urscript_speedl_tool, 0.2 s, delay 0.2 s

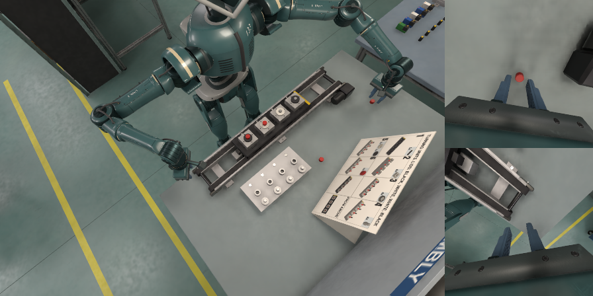R -247 872 267, 0 100 0, -1 0 -100, 32. L 597 1022 642, 0 100 0, -63 0 78, 32. Base. Camera 1943, -12 92 38, 99 13 0

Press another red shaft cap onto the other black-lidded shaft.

speedl(in_tool([0.000, 0.000, 0.000, 0.00, 0.00, 0.00]), a=5) # right
rq_move(181) # right
speedl(in_tool([-0.004, 0.010, 0.073, 0.00, 0.00, 0.00]), a=5) # left
rq_move(180) # left
set_base([0.000, 0.000, 0.00])
